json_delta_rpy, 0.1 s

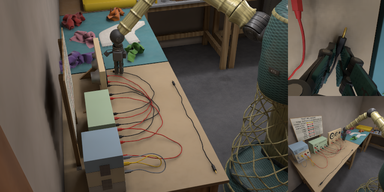R 596 -801 33, 2 -2 -100, -66 -75 1, 13. Base. Camera 1555 804 1193, -47 -66 -59, -80 60 -3

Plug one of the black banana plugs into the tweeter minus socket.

{"arm": {"position": {"x": 7.3, "y": -0.1, "z": 1.9}, "rotation": {"roll": -0.9, "pitch": -1.4, "yaw": 5.0}, "grip": 0.00}}
